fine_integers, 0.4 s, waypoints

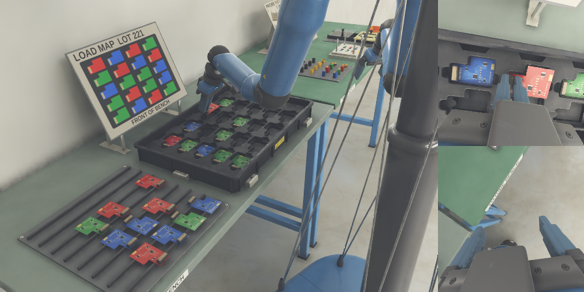R 341 -474 114, 39 -20 -90, -45 -89 0, 94. L 612 149 77, 35 10 -93, 30 -95 1, 10. Base. Camera -524 932 729, 69 -51 -51, -62 -79 -4
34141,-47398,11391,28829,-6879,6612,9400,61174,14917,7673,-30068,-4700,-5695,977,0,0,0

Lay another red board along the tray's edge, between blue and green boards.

34109,-47370,11417,28829,-6877,6619,9400,61520,14415,7114,-29958,-5094,-5729,0,-1,-1,-1
